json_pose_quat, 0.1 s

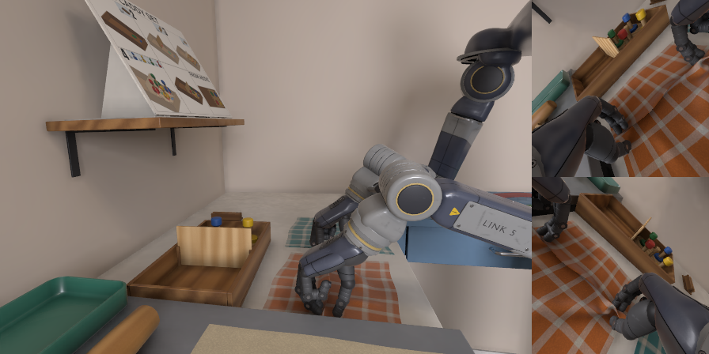R 446 0 816, 0 0 -100, 99 14 0, 12, tips 15 30 125, 24 57 126, 6 58 125, -10 40 66, -22 39 60. L 454 198 815, 0 0 -100, -98 21 0, 16, tips 14 -28 125, 23 -60 125, 6 -58 125, -10 -40 66, -22 -39 59. Base. Camera 444 668 1114, 21 -96 -17, -98 -21 -3
{"right": {"position": [0.446, 0.000, 0.816], "rotation": [0.001, -0.657, -0.754, -0.002], "gripper": 0.012, "thumb": [0.015, 0.030, 0.125], "index": [0.024, 0.057, 0.126], "middle": [0.006, 0.058, 0.125], "ring": [-0.010, 0.040, 0.066], "little": [-0.022, 0.039, 0.060]}, "left": {"position": [0.454, 0.198, 0.815], "rotation": [0.000, -0.627, 0.779, 0.000], "gripper": 0.016, "thumb": [0.014, -0.028, 0.125], "index": [0.023, -0.060, 0.125], "middle": [0.006, -0.058, 0.125], "ring": [-0.010, -0.040, 0.066], "little": [-0.022, -0.039, 0.059]}, "base": [0.000, 0.000, 0.000]}

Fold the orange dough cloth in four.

{"right": {"position": [0.446, 0.000, 0.814], "rotation": [0.001, -0.657, -0.754, -0.001], "gripper": 0.002, "thumb": [0.015, 0.036, 0.125], "index": [0.024, 0.050, 0.125], "middle": [0.006, 0.053, 0.125], "little": [-0.021, 0.039, 0.060]}, "left": {"position": [0.454, 0.198, 0.812], "rotation": [0.000, -0.627, 0.779, -0.001], "gripper": 0.005, "thumb": [0.015, -0.035, 0.124], "index": [0.023, -0.055, 0.125], "middle": [0.007, -0.053, 0.125], "little": [-0.021, -0.039, 0.060]}}
